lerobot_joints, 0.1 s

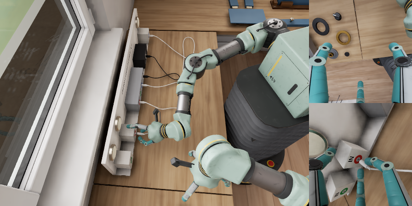R joints 83 0 -103 63 71 -102 -43, 708 -56 775, 66 -41 -63, -54 33 -77, 60, tips 0 -73 147, 18 10 147, -18 11 147. L joints 116 34 -103 76 -111 120 -90, 561 244 991, 0 0 -100, 0 -100 0, 142, tips 0 82 147, 71 -41 147, -71 -41 147. Torso joints 225. Base. Camera 716 338 1690, -11 -50 -86, -96 29 -4
{"right_j1.pos": 83.0, "right_j2.pos": 0.0, "right_j3.pos": -103.2, "right_j4.pos": 62.7, "right_j5.pos": 70.7, "right_j6.pos": -102.1, "right_j7.pos": -43.2, "right_grip.pos": 42, "right_thumb_x.pos": 0.0, "right_thumb_y.pos": -72.9, "right_thumb_z.pos": 146.6, "right_index_x.pos": 17.8, "right_index_y.pos": 9.8, "right_index_z.pos": 146.9, "right_middle_x.pos": -17.6, "right_middle_y.pos": 10.8, "right_middle_z.pos": 146.7, "left_j1.pos": 116.1, "left_j2.pos": 34.5, "left_j3.pos": -102.8, "left_j4.pos": 76.1, "left_j5.pos": -111.0, "left_j6.pos": 120.1, "left_j7.pos": -90.4, "left_grip.pos": 100, "left_thumb_x.pos": 0.0, "left_thumb_y.pos": 82.0, "left_thumb_z.pos": 146.6, "left_index_x.pos": 71.1, "left_index_y.pos": -41.0, "left_index_z.pos": 146.5, "left_middle_x.pos": -71.1, "left_middle_y.pos": -41.1, "left_middle_z.pos": 146.5, "t1.pos": 225.5, "forward.pos": 0.0, "left.pos": 0.0, "turn_left.pos": 0.0}

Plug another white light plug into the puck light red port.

{"right_j1.pos": 83.1, "right_j2.pos": 1.6, "right_j3.pos": -103.6, "right_j4.pos": 66.5, "right_j5.pos": 69.7, "right_j6.pos": -101.5, "right_j7.pos": -43.3, "right_grip.pos": 42, "right_thumb_x.pos": 0.0, "right_thumb_y.pos": -72.7, "right_thumb_z.pos": 147.0, "right_index_x.pos": 17.6, "right_index_y.pos": 10.1, "right_index_z.pos": 146.8, "right_middle_x.pos": -17.5, "right_middle_y.pos": 10.5, "right_middle_z.pos": 146.8, "left_j1.pos": 116.1, "left_j2.pos": 34.4, "left_j3.pos": -102.8, "left_j4.pos": 76.1, "left_j5.pos": -111.0, "left_j6.pos": 120.1, "left_j7.pos": -90.4, "left_grip.pos": 100, "left_thumb_x.pos": 0.0, "left_thumb_y.pos": 82.0, "left_thumb_z.pos": 146.6, "left_index_x.pos": 71.1, "left_index_y.pos": -41.0, "left_index_z.pos": 146.5, "left_middle_x.pos": -71.1, "left_middle_y.pos": -41.1, "left_middle_z.pos": 146.5, "t1.pos": 225.5, "forward.pos": 0.1, "left.pos": 0.0, "turn_left.pos": 0.0}
